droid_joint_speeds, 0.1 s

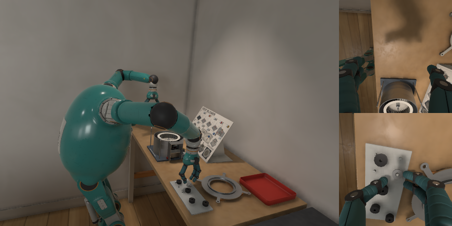R joints 87 97 -96 121 89 -61 29, 361 -388 46, 1 0 -100, 98 21 1, 30, tips 0 -24 145, 12 23 146, -12 23 147. L joints 100 92 -75 122 -73 88 52, 377 300 217, 0 1 -100, 100 -1 0, 126, tips 0 75 146, 12 -75 146, -12 -74 147. Torso joints 468. Base. Camera -115 -1180 615, 39 89 -25, 92 -38 8

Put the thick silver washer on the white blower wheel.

[-0.06, -0.06, -0.02, -0.04, -0.05, 0.07, 0.02, 0.76, 0.000, 0.000, 0.000, 0.000, 0.000, 0.000, 0.000, 0.000, 0.000, 0.00, -0.01, 0.00, 0.00, 0.00, 0.00, 0.00, 0.00, 0.000, 0.000, 0.000, 0.000, 0.000, 0.000, 0.000, 0.000, 0.000, 0.000, 0.000, 0.000, 0.00]
